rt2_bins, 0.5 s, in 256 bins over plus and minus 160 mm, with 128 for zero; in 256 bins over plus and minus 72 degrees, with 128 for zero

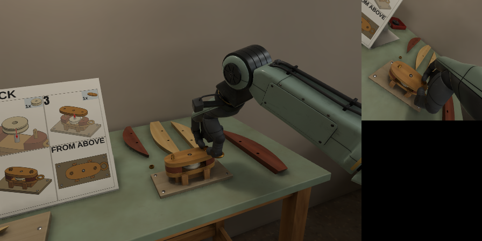R 570 -301 73, 0 -1 -100, 69 -72 1, 10, tips 23 36 128, 24 80 132, 8 52 89, -13 49 80. Base. Camera 416 232 378, 36 -86 -36, -93 -36 -6

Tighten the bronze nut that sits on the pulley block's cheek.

0 140 113 128 128 128 128 237 128 128 128 127 127 128 128 128 128 128 128 128 128 128 128
